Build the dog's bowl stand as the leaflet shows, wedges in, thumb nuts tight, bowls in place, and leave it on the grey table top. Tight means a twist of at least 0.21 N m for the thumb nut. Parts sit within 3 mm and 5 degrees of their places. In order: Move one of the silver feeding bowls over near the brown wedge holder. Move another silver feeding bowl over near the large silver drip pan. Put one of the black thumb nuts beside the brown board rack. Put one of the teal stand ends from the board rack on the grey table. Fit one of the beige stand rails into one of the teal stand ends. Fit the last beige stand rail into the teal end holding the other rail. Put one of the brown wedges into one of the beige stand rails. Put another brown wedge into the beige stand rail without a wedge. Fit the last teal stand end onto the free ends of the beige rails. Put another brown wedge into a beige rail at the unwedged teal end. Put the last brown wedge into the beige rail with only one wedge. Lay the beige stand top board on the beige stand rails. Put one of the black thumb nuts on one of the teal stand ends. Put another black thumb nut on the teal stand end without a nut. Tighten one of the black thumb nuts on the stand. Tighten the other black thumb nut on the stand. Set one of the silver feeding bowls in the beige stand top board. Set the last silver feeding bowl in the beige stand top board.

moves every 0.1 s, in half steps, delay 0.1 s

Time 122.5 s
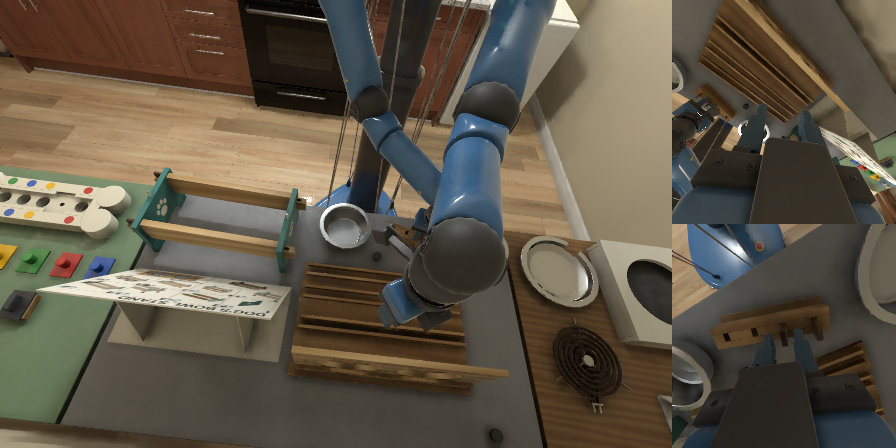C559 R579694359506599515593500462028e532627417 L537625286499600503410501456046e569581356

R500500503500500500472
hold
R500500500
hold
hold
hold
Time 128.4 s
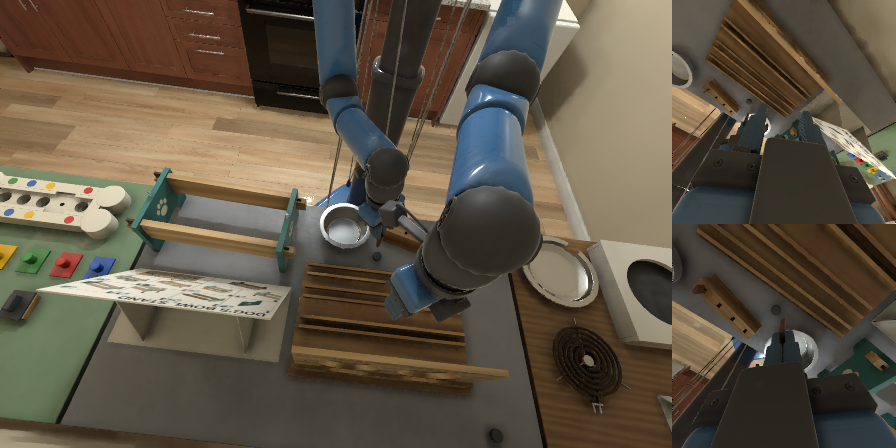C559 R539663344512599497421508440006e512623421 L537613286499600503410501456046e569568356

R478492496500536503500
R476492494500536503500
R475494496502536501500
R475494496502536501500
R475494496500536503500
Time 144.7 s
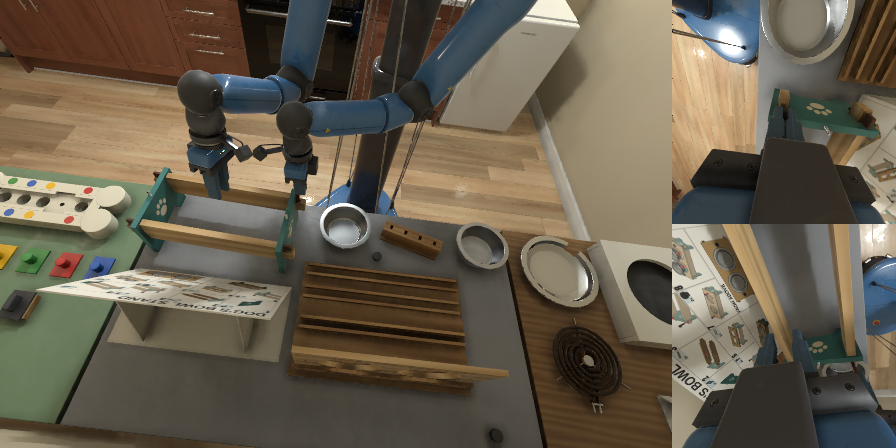C559 R444651360496597476530524592024e483629436 L490670377504600499487500401006e559620414

L497540500
L500532500502502504500
L500522500501500506500
hold
hold
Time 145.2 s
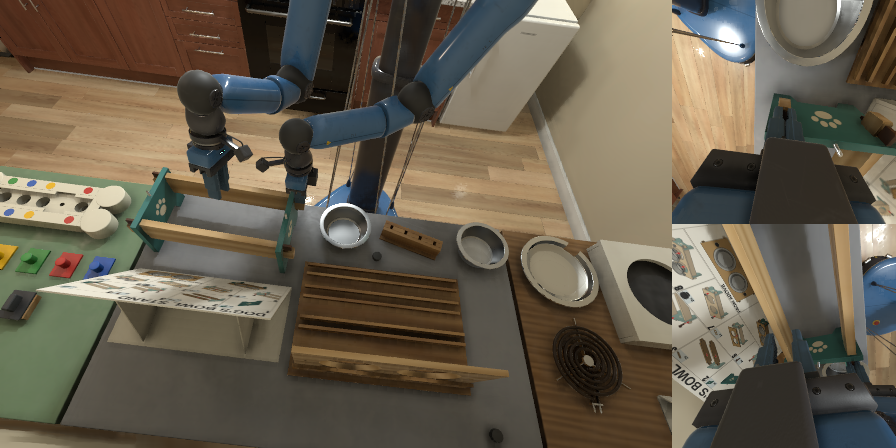C559 R444651360496597476530524592024e483629436 L490679378502600500486500401006e560621414

L500508500
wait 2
L500506503
L501506506
L503506510
L503506512
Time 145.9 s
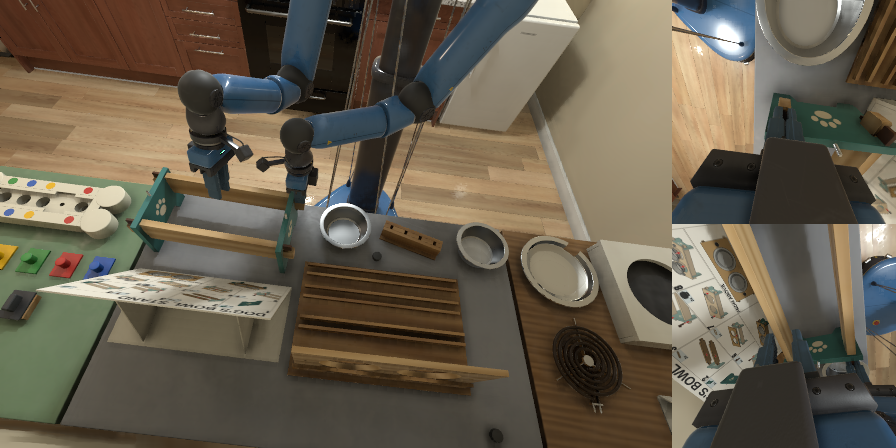C559 R444651360496597476530524592024e483629436 L490679378501600499487499401006e561621414

L503508512
L501508511
L503508510
hold
hold
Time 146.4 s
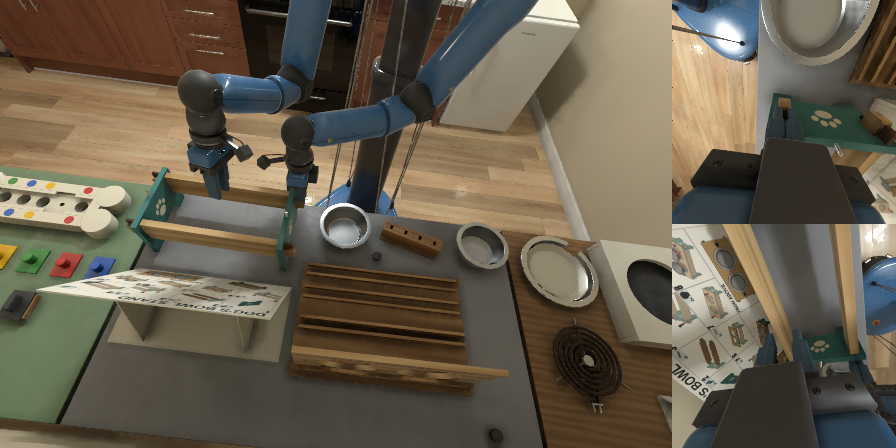C559 R444651360496597476530524592024e483629436 L490679380501600499487499401006e561622415

L502508507
hold
L503508510
L504506511
hold
L504506505501502498500
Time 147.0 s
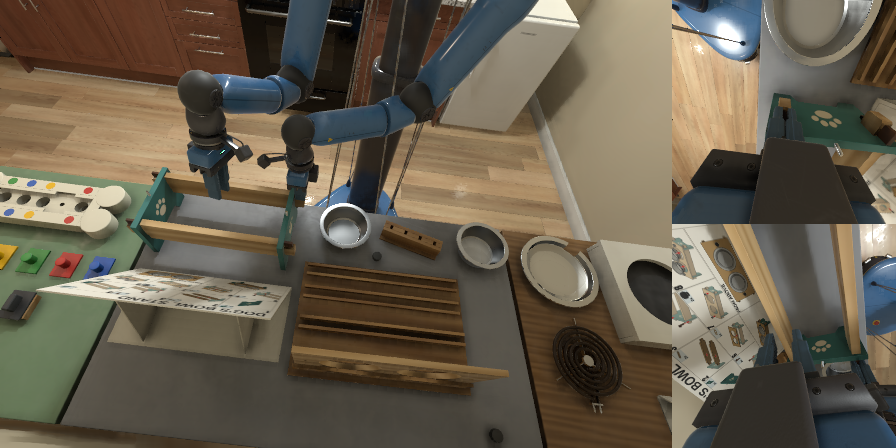C559 R444651360496597476530524592024e483629436 L490679381501600499487499401006e562622416

hold
hold
L504506505
L502506507
hold
hold
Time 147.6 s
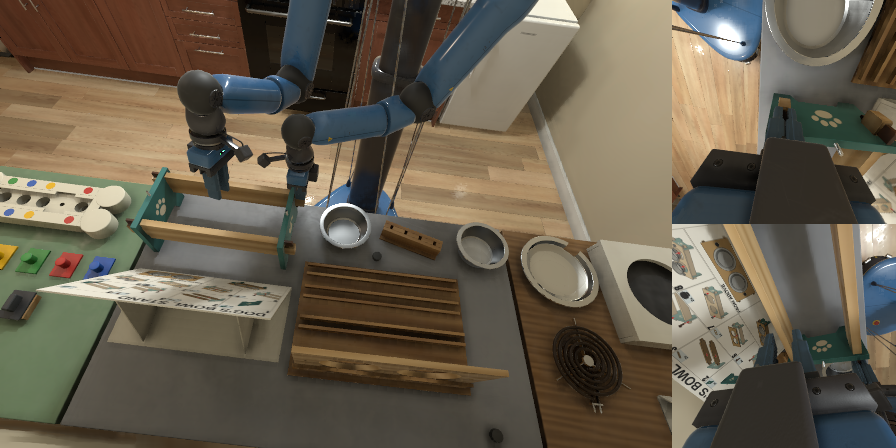C559 R444651360496597476530524592024e483629436 L490679381501600499486499401006e562622416

L504506505
hold
L504506505501500498518
hold
hold
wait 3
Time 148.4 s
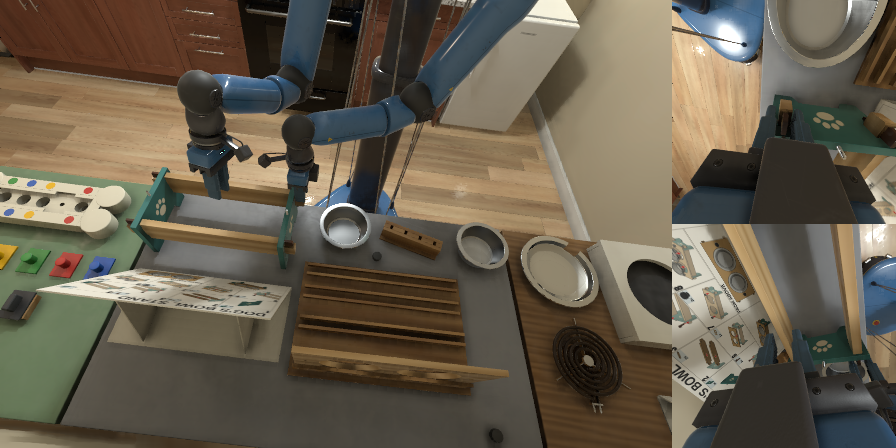C559 R444651360496597476530524592024e483629436 L491680382501600500486500401024e562623416

L501496498
L504476498500502500500
L511458496501504498500
L524466486506512492500
L532486474511522486500
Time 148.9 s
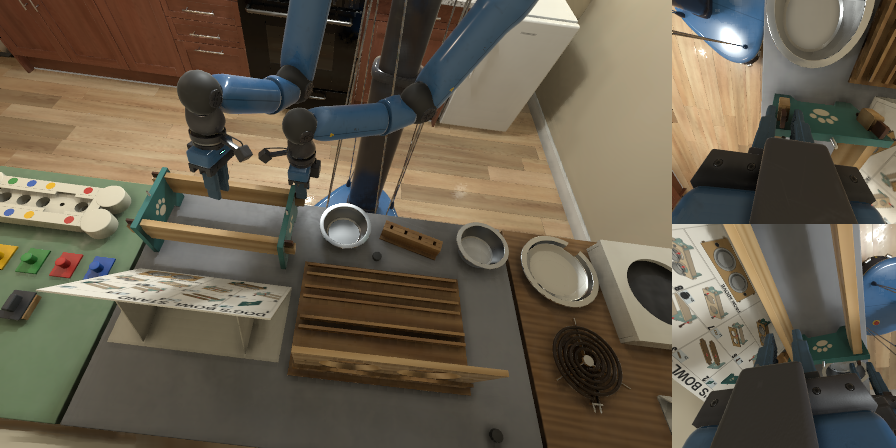C559 R444651360496597476530524592024e483629436 L492675381502600500485500401024e562623416

L534500469512528481500
L533508464512530481500
L531512466512528481500
L532512469510528480500
L532512472510530480500
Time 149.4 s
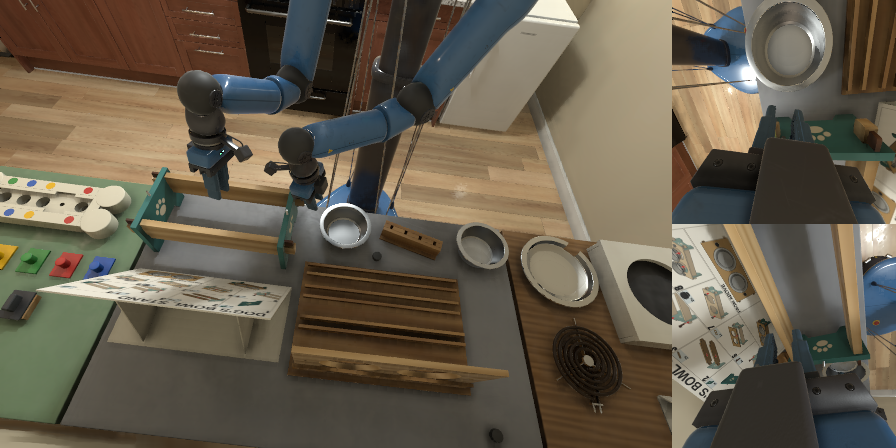C559 R444651360496597476530524592024e483629436 L501675372521597509460517410024e558618409

L532510474510530480540
L534510476510528480500
L535508474510528480500
L536506477512528481500
L537506481512528481500
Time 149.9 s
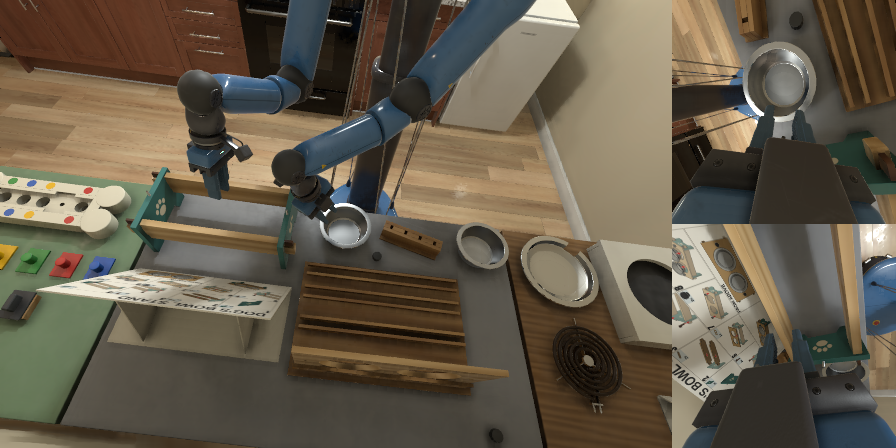C559 R444651360496597476530524592024e483629436 L511678364542590510442535427035e553611403

L539504482510528480500
L540500481510528480500
L542498482512528479500
L540498481512528479500
L539500482512528479500
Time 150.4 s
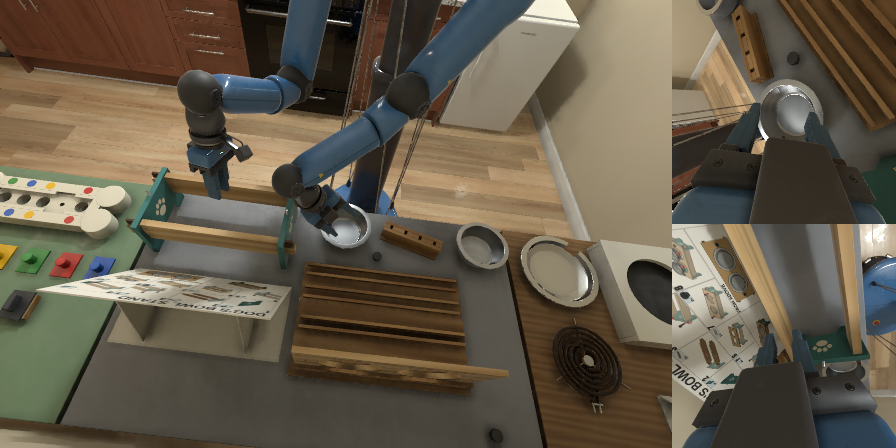C559 R444651360496597476530524592024e483629436 L521679360559581507434553447064e549606399

L539498482512526479500
L539496482512526479500
L540494481512526479500
L543496483513526480500
L542496485513526480500
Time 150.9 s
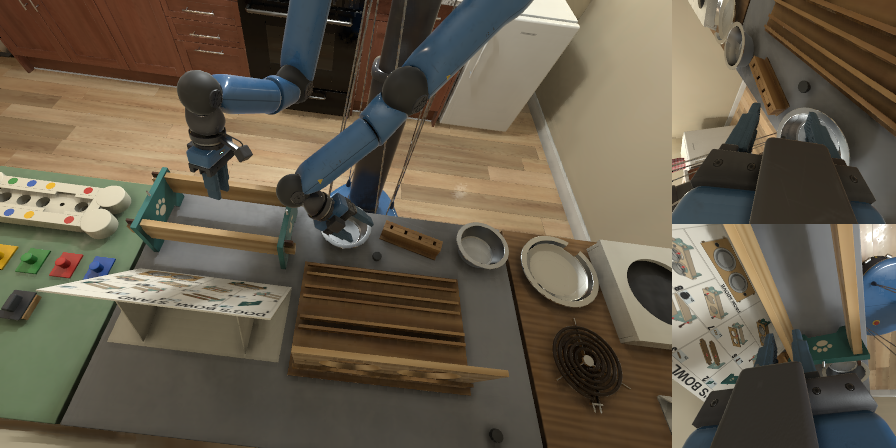C559 R444651360496597476530524592024e483629436 L533678354576565497437573474064e546601396

L542496485513526477500
L541496483513526477500
L539494485513526477500
L541494486511524476500
L537494485511524476500
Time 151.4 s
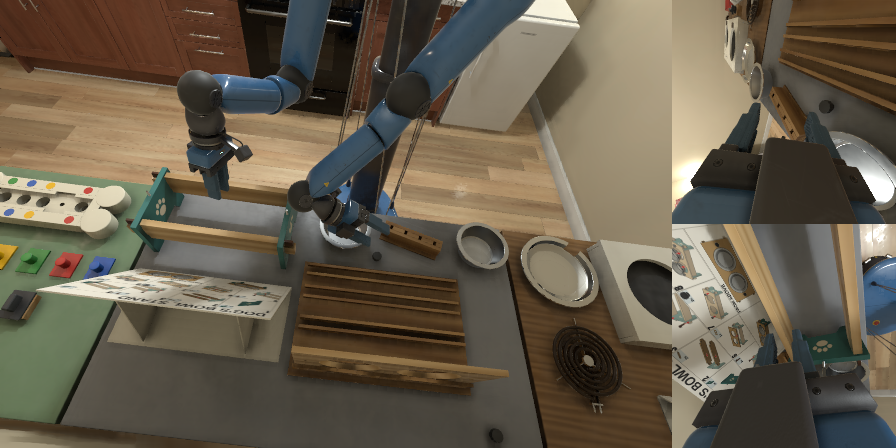C559 R444651360496597476530524592024e483629436 L544677350585550486449586496064e549605397

L533496483514524475500
L533496483514524475500
L532492482513524477500
L533492483512524474500
L533492483512522474500
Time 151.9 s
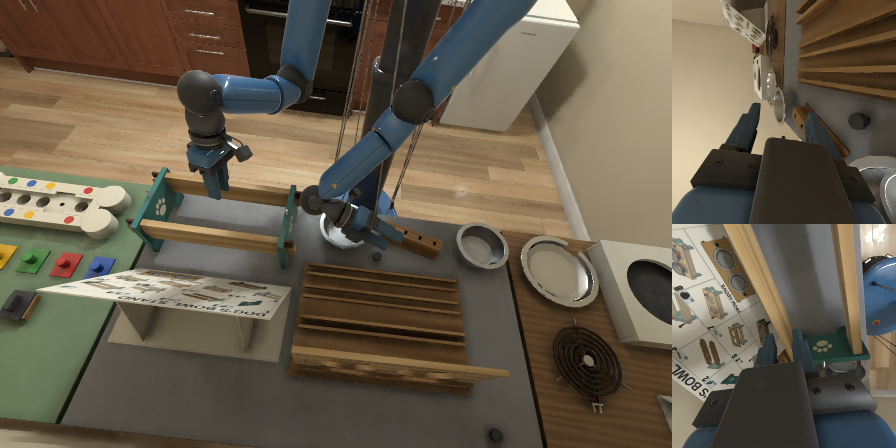C559 R444651360496597476530524592024e483629436 L554675344590531469474595519064e554611401

L531494486512522474500
L528496486512522474500
L528496486512522474500
L529494485514522473500
L531494486514522473500
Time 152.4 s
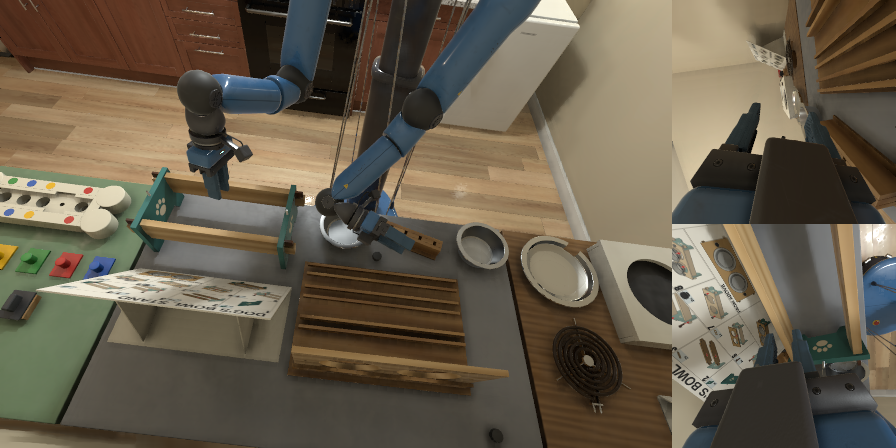C559 R444651360496597476530524592024e483629436 L562674340587514453503594534064e563619406

L530494488512522474500
L529496489512522474500
L527498488512522474500
L525496487514522473500
L525494487514522473500
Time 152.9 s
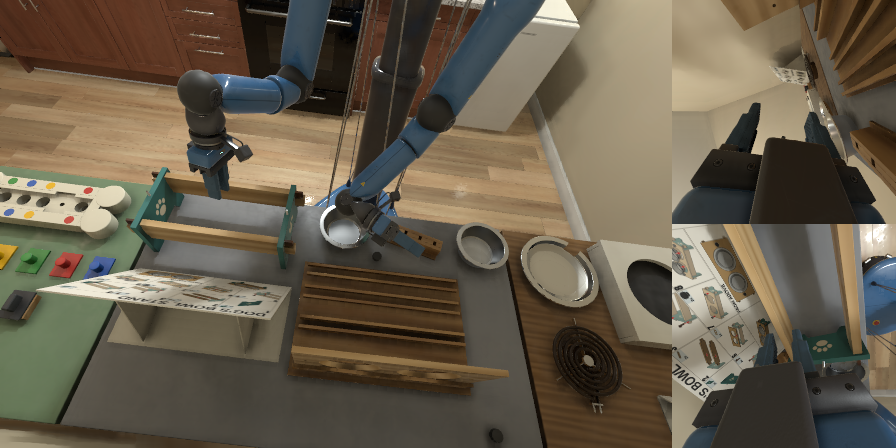C559 R444651360496597476530524592024e483629436 L570673336577500437534584542064e575628414

L525496487512522474500
L527498488511522473500
L526496490512520471500
L522496492514520473500
L522496492514520473500
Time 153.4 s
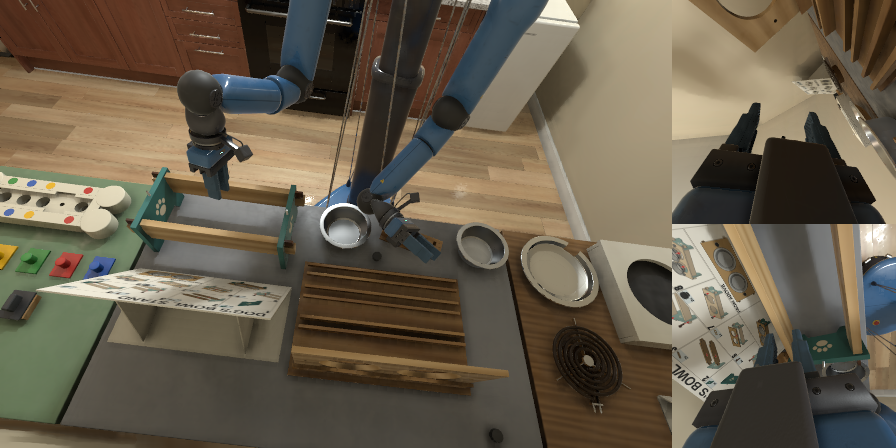C559 R444651360496597476530524592024e483629436 L577672332562491422562566542064e589633423

L523498493514522473500
L523500493512522474500
L521500493511520473500
L518500493512520471500
L519502495514520473500
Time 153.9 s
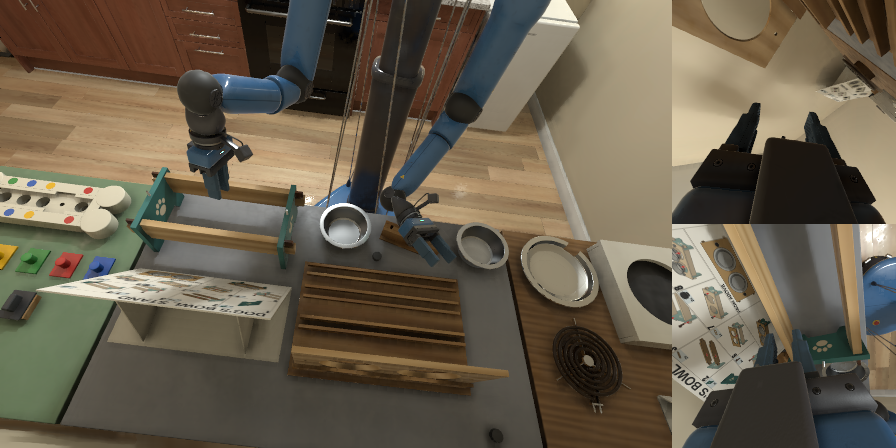C559 R444651360496597476530524592024e483629436 L583672330542488410584542534064e601635433

L519504495514520473500
L518504496514520473500
L518504496514518473500
L518504499512518474500
L514504501512516479500
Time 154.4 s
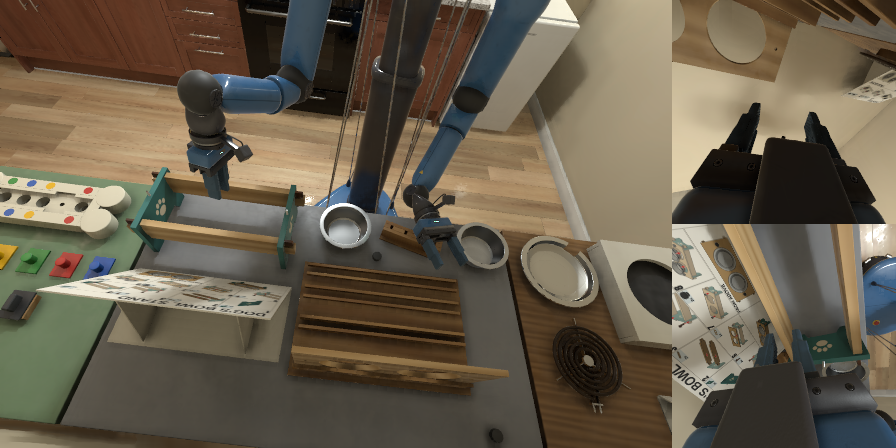C559 R444651360496597476530524592024e483629436 L588673328522492403597514521064e609635444

L512502501508510483500
L507500501505506491500
hold
hold
hold
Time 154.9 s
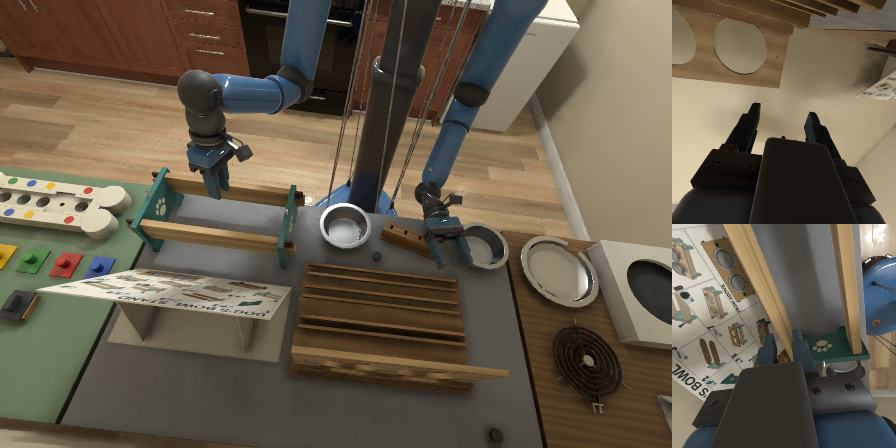C559 R444651360496597476530524592024e483629436 L590673329514495401599502514064e610635449

B501501498
B506502492
B513504484
B520506476
L498504493 B525508469
B530508464
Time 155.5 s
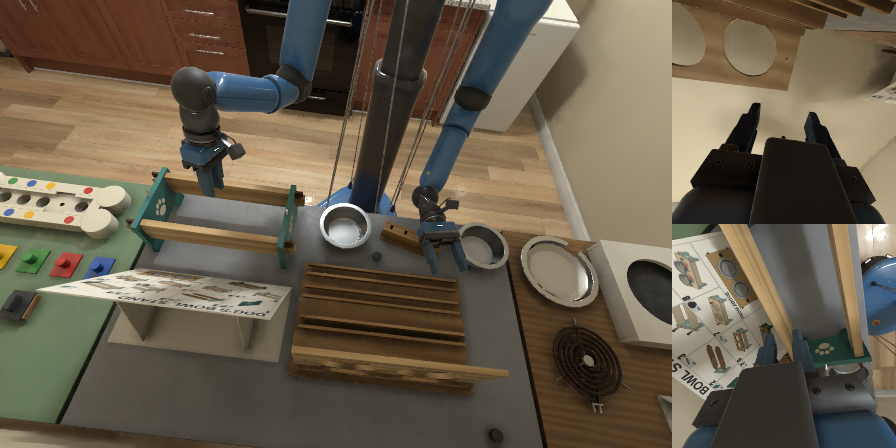C559 R440650361494597476534525591024e482629434 L584673323510495401600503510064e609635442

B533509460
B535509457
B535510456
B533509458
B531509461
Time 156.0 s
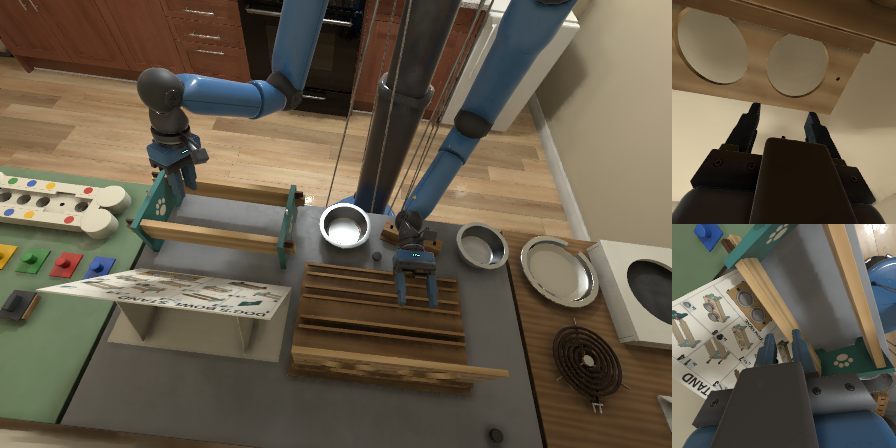C559 R423651360491597477548524584024e476629427 L560673301494495400600503494064e603635415

B528508465
B523507471
B517504479
B510503487
hold
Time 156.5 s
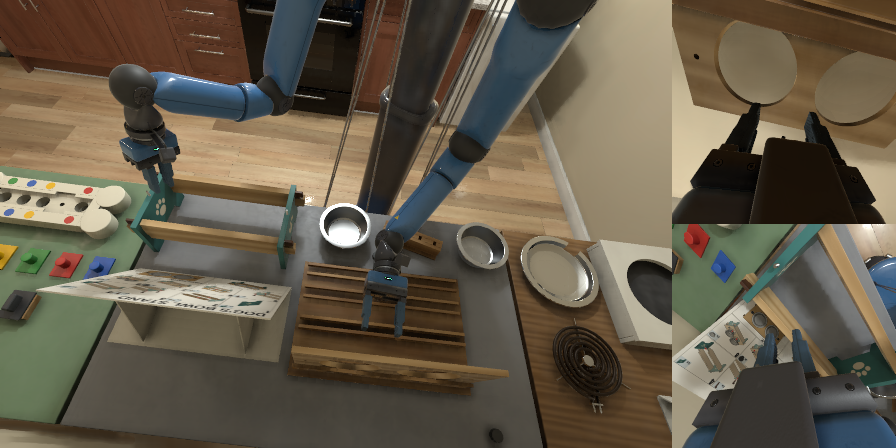C559 R410651362488597479558524578024e471629423 L539674287482496402598503482064e596635395

hold
hold
hold
hold
hold
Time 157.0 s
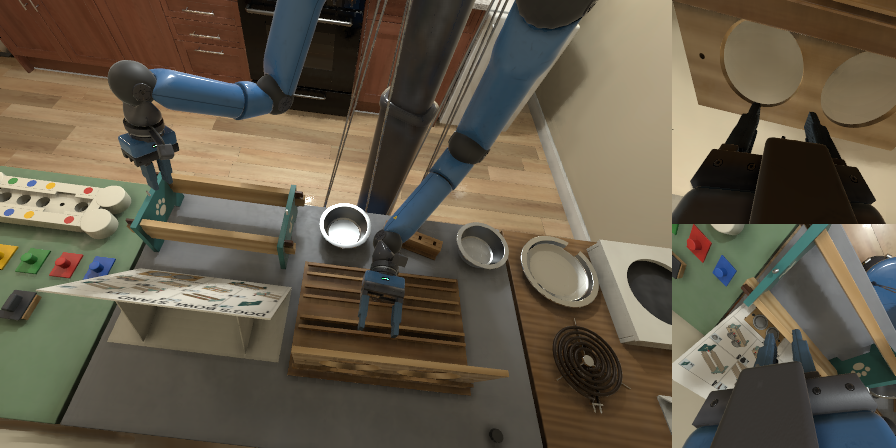C559 R410650364488597478559525577024e471629423 L538673287481495402598503481064e596635394

hold
hold
hold
L499512492497492500500
L500526480497486500500
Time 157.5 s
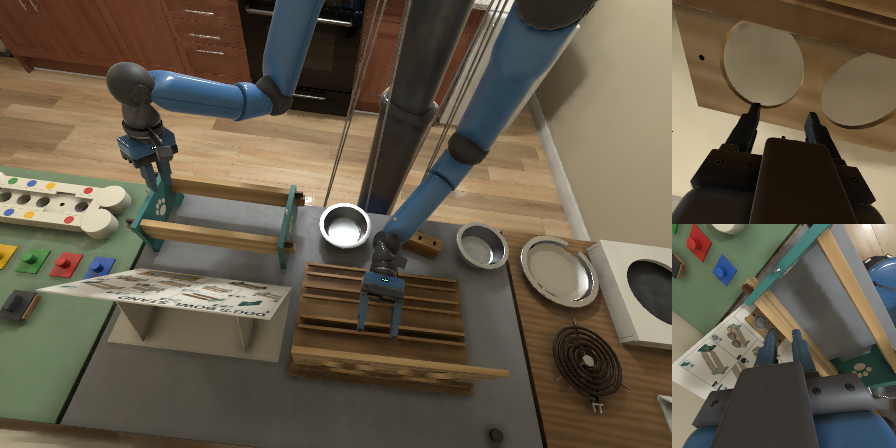C559 R409651364488597479559524577024e471629423 L537673286481495402598503481064e596635394

L517536475501486498500
L537538475506488495500
L541528476508494496500
L533516480508500499500
L519508492
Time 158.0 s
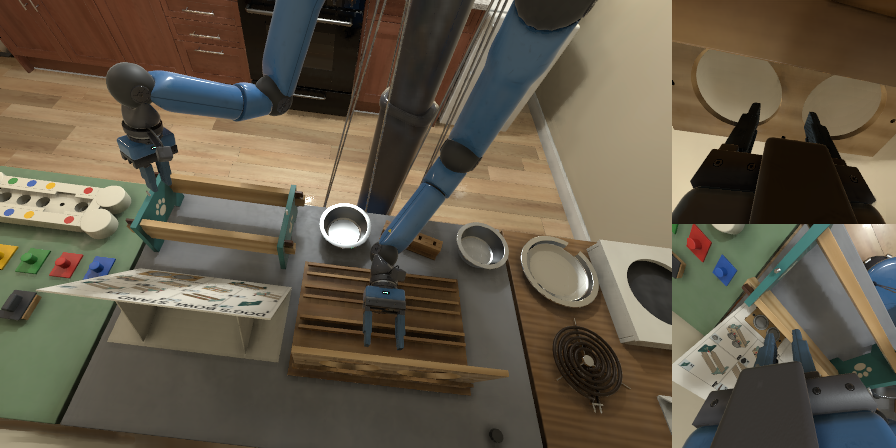C559 R409651363488597479559524577024e471629423 L543682280491498400600501491064e590635388

hold
L500500500
hold
L499500494
L497498478501500498500
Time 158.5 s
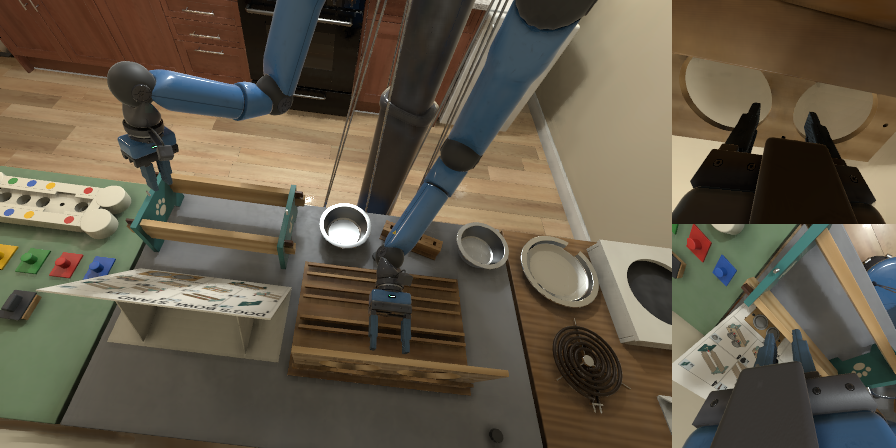C559 R410651364488597478559524577024e471629423 L546683279491500400600501491064e590635389

L495496458
L494496452
L496498456
L498500476
L501500493
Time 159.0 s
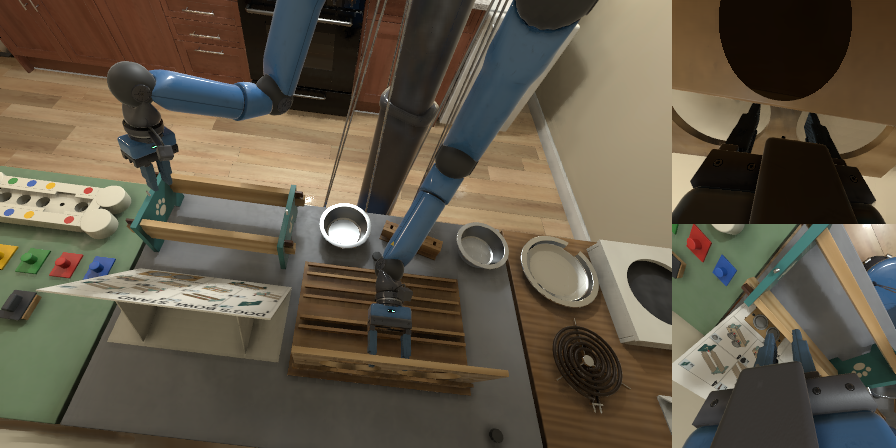C559 R410651364488597478559524577024e471629423 L545682269491500400600500491064e585636382

hold
L500498503498500499460
L500498503498500499460
L500498500500500500460
hold
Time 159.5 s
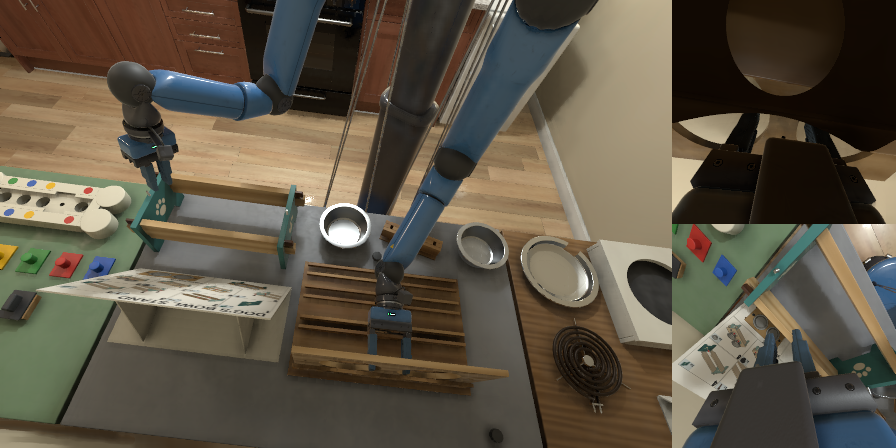C559 R410651364488597478559524577024e471629423 L545682268491500400600500491064e585636382

L500500500500500500460
L500500500500500500460
hold
hold
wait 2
R471482505498504503500 L500472500
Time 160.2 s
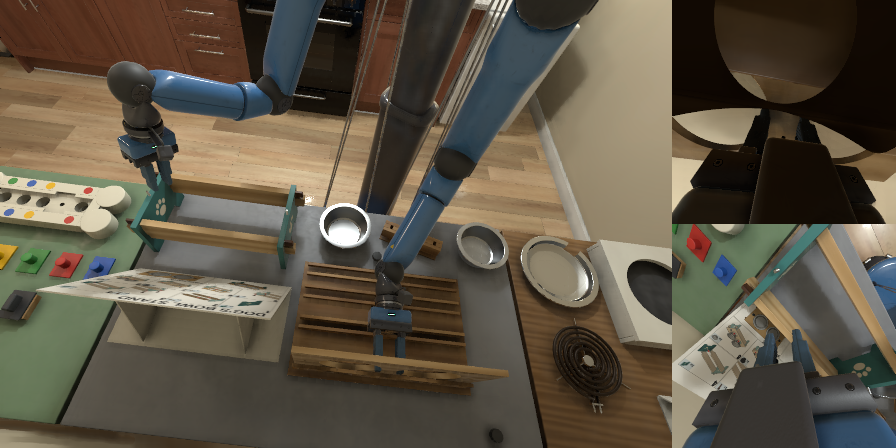C559 R410651364488597478559524577024e471629423 L545682268491500400600500491037e585636382

R440462512492510507500 L498442499
R426446521491512508500 L496426499
R425442528490512510500 L493424502499498502500
R436448527493512509500 L483418499501494508500
R451460520494510508500 L469412494504492511500
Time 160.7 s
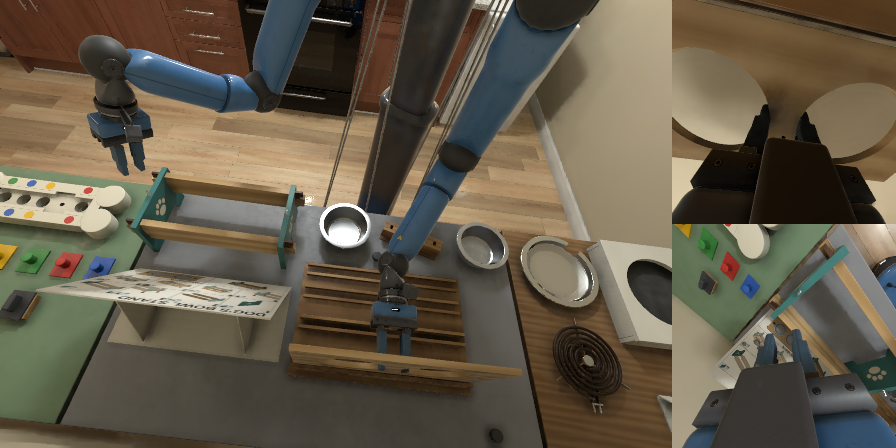C559 R395640367480594474563533570024e463626422 L544669268492501400600500492037e589635388

R474478510 L458410485507492513500
L452410483512492514500
L447410490516492515500
L444408497519492515500
L444412504523494516500
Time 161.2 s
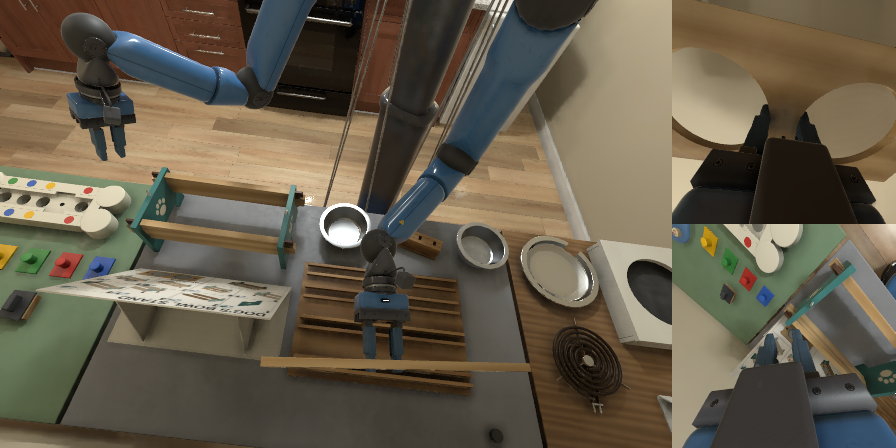C559 R388635370476593472565537567024e459624422 L533645265500512401599513502037e586636383

L441416510527496514500
L438424521529500512500
L435434528533502510500
L432452539534502508500
L429466549534504506500
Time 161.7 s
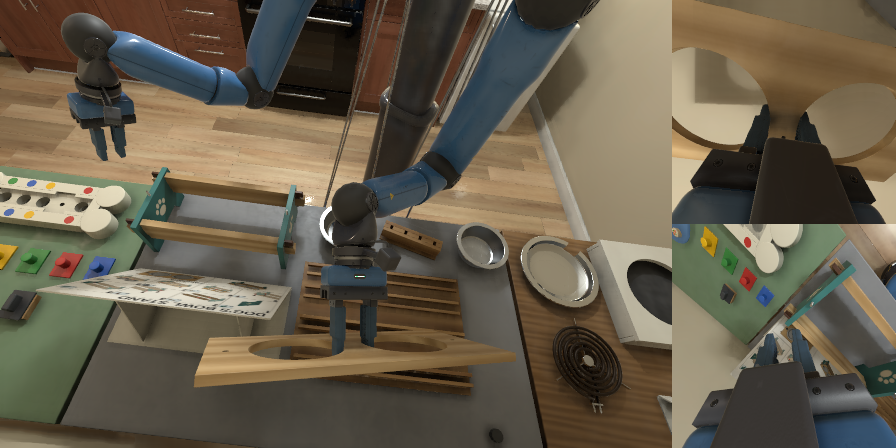C559 R388635370476593472565537567024e459624422 L516624269500539408597523510037e571633371

L429486556534506501500
L428502558534506501500
L425516564534508498500
L426524569535508497500
L424530572535508497500
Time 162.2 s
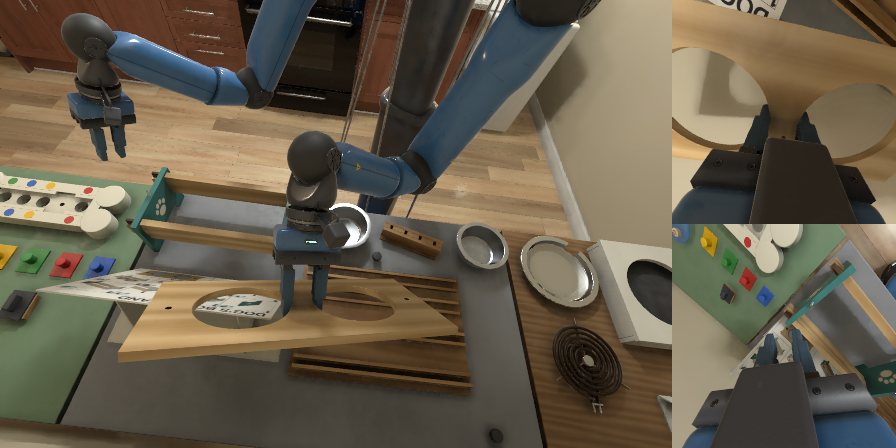C559 R388635370476593472565537567024e459624422 L495621285495568426597521512037e554627364

L423534574534510496500
L427536575532510494500
L428536576532510494500
L430538577531510496500
L432540579529508495500
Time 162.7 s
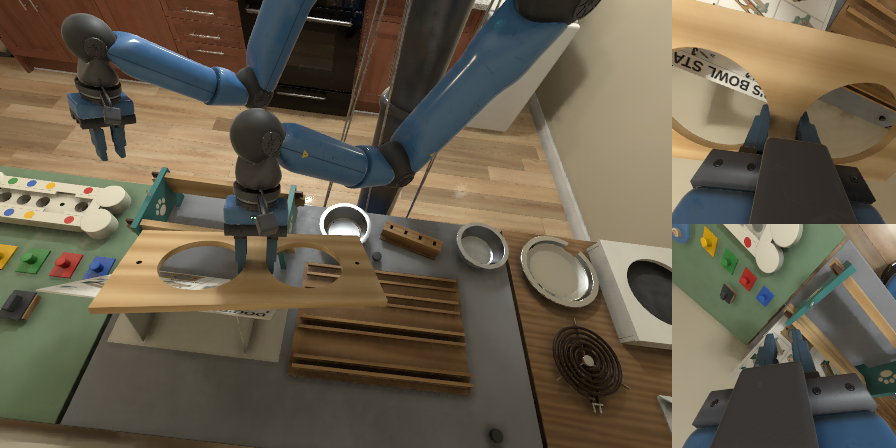C559 R388635370476593472565537567024e459624422 L474631306493588453599512508037e540620363

L433540580529508495500
L435540581528510494500
L438542584526510495500
L442544584524508496500
L447548585522508494500
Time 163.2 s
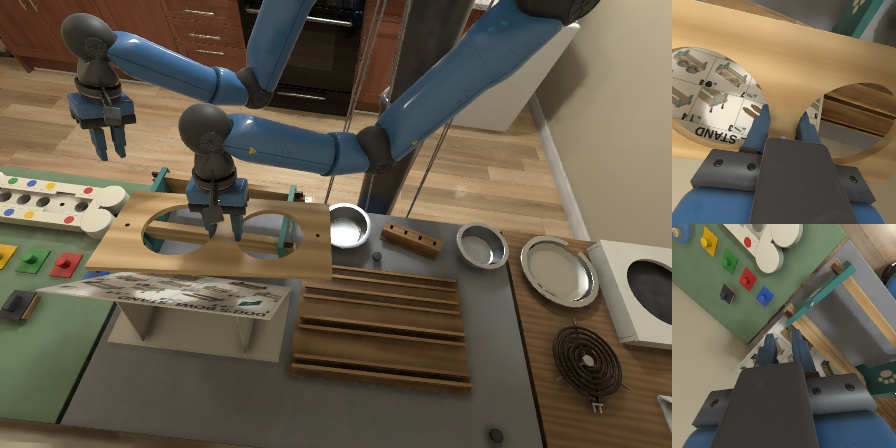C559 R388635370476593472565537567024e459624422 L455642329495598479600505501037e529613365

L450550588521508496500
L456550590518508496500
L463552590512508497500
L468554587510506497500
L473554578506504499500
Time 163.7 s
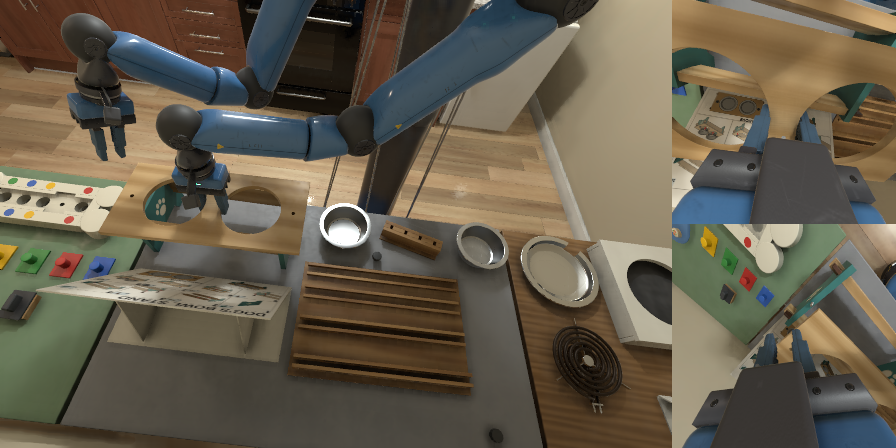C559 R388635370476593472565537567024e459624422 L442656354499600498600501492037e520606371

L483548555501504498500
L493540532
L497522513
hold
hold
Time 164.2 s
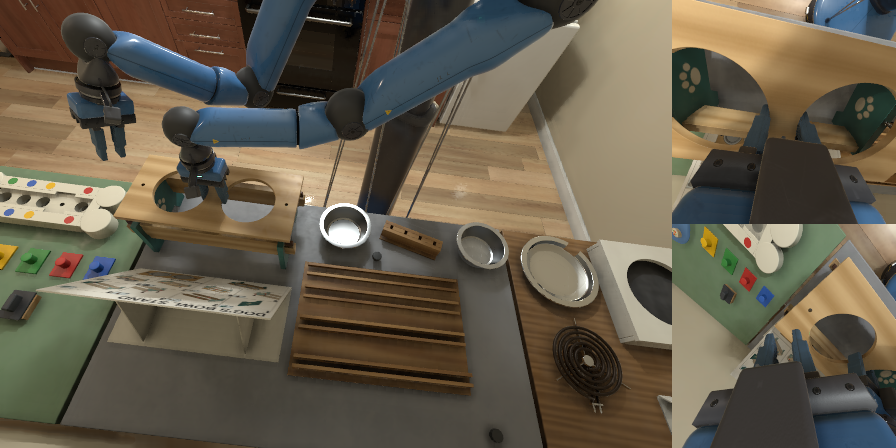C559 R388635370476593472565537567024e459624422 L437668367501600500599499489037e516602376

hold
hold
hold
hold
R500498503
hold
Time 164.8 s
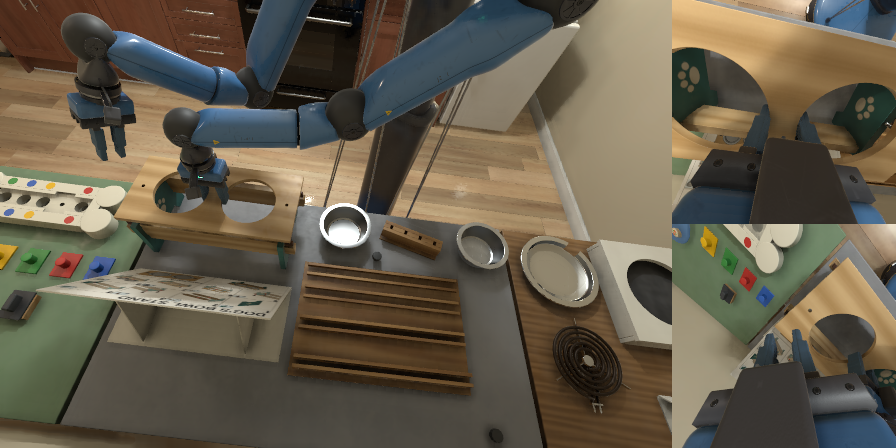C559 R388635370476593472565537567024e459624422 L437668367500600500599500489037e516602376

hold
hold
L499506502
L496514502502500501500
L498514503
L500510500
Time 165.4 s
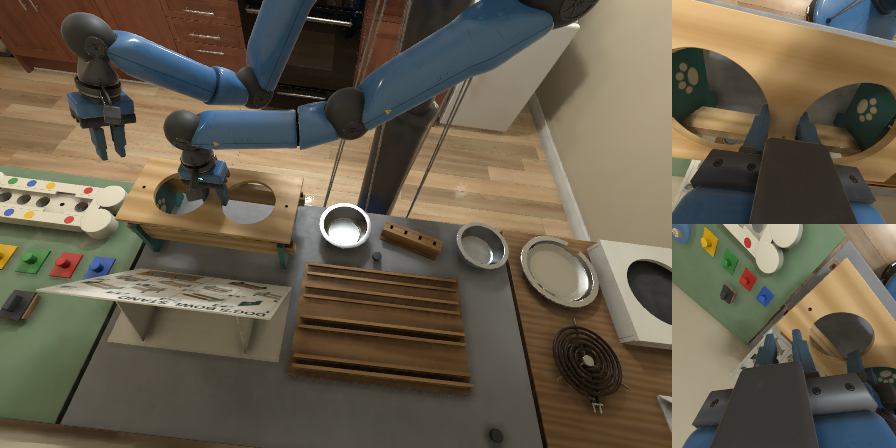C559 R388635370476593472565537567024e459624422 L437670367500600501599500489037e516601376

L500508500
L501506498
hold
L502498501
hold
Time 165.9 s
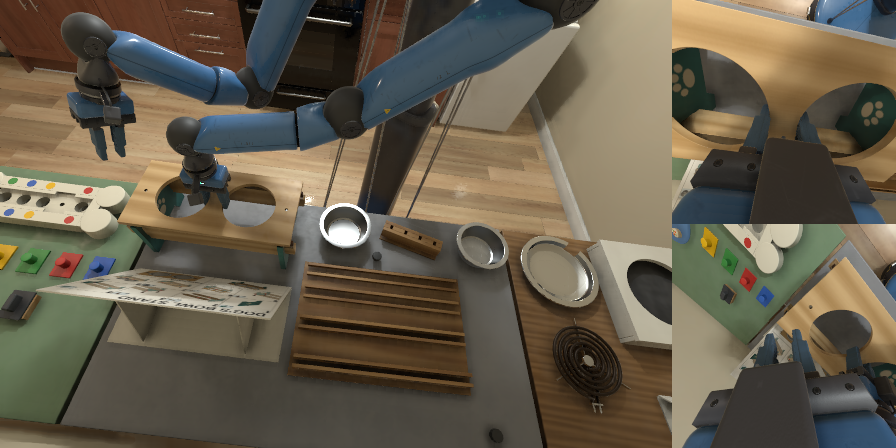C559 R388635370476593472565537567024e459624422 L437673367500600501599500489037e515601376

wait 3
L502502501
L502508501
L502512501
L500510500
L500504500
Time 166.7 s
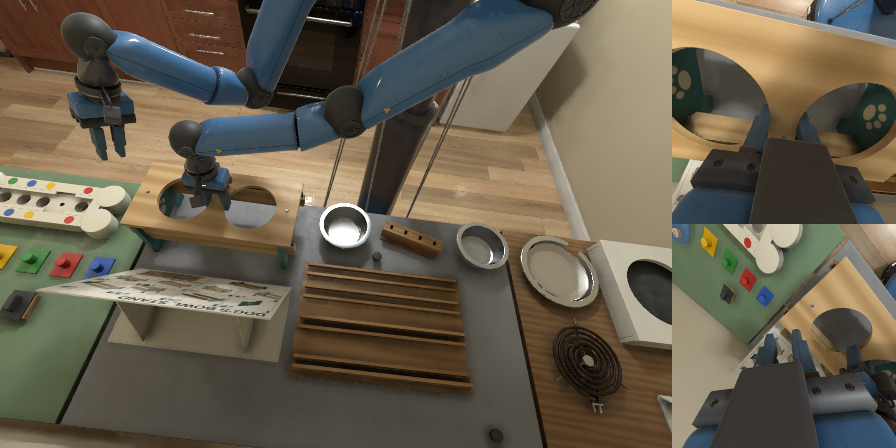C559 R388635370476593472565537567024e459624422 L437675367500600501599500489037e515601376

hold
hold
R500502500
R500506500e500506500 Le504514501
R500512500e500514500 Le506522502
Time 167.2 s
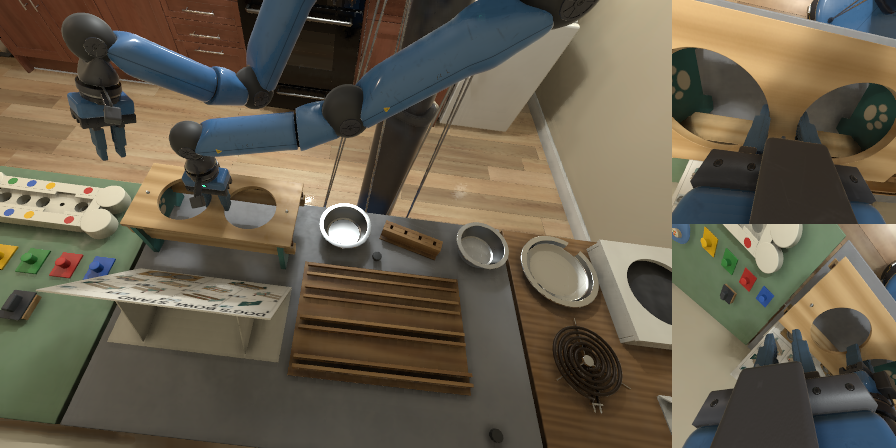C559 R388635370476593472565537567024e459624422 L437676367500600501599500489037e514600376

R500518500e500520500 Le507530501
R500524500e500526500 Le507534501
R502530501e500530500 L502498501e507540501
R502532501e500534500 Le506542502
R500536500e500538500 Le504542501
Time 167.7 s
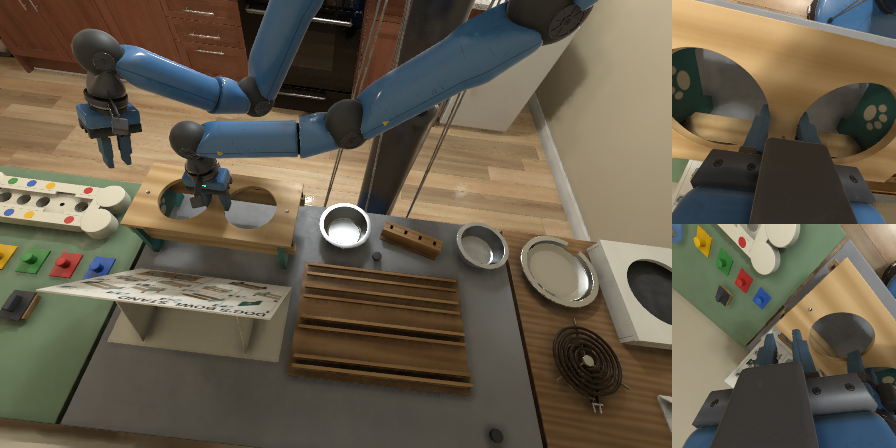C559 R388642370476593472565537567024e459630422 L437676367500600501599500489037e516608376

R500538500e498540499 Le502542501
R502538501e498540499 Le500542500
R502536501e500540500 Le500538500
R501536498e500536500 L500500500e498534499
R501532498e500532500 Le497530500
